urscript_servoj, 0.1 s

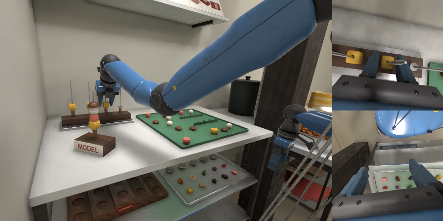R joints 5 -44 141 0 -93 -5, 192 -224 756, 7 0 -100, 0 100 0, 94. L joints 9 46 66 9 -78 165, 793 291 938, 57 -7 -82, -13 -99 0, 40. Torso joints 599. Camera -2 560 1129, 75 -61 -26, -62 -78 6
servoj([0.0906, -0.7622, 2.4607, 0.0071, -1.6271, -0.0927]) # right
rq_move(0) # right
servoj([0.1552, 0.7967, 1.1584, 0.1657, -1.3657, 2.8712]) # left
rq_move(147) # left
set_torso([0.599])

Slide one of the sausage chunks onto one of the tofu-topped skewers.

servoj([0.1601, 0.7800, 1.2161, 0.1671, -1.4075, 2.8738]) # left
